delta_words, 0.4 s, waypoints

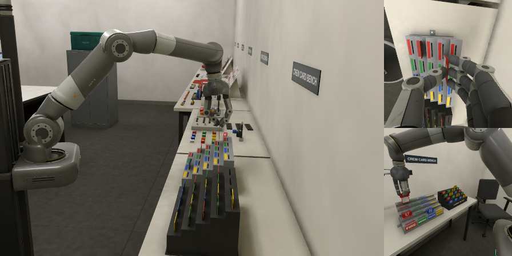R 127 345 1431, 16 99 -2, 98 -16 -8, 0, tips 0 -12 175, 30 9 177, 0 8 177, -30 8 177. Base. Camera 567, 1 26 97, 100 -2 0

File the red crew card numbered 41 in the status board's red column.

R down 16 away 20 tipaway 0t500510495i500496499m500495498r500496499 B500500500
